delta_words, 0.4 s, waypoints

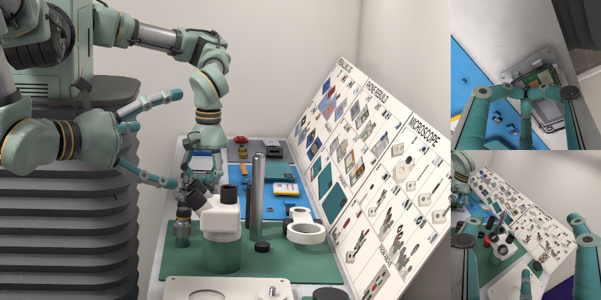R -99 284 1179, 80 7 59, 59 -3 -80, 142, tips 0 -82 147, 71 41 147, -71 41 147. L -29 523 1697, 0 100 0, -100 0 -2, 7, tips 0 11 132, 10 -6 132, -10 -6 132. Base. Camera 1313, 1 25 97, 100 -3 0

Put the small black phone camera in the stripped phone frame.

R right 0 tipaway 0 L right 1 down 5 tipaway 0 close 7t500494496i491505493m509504493 B500499500
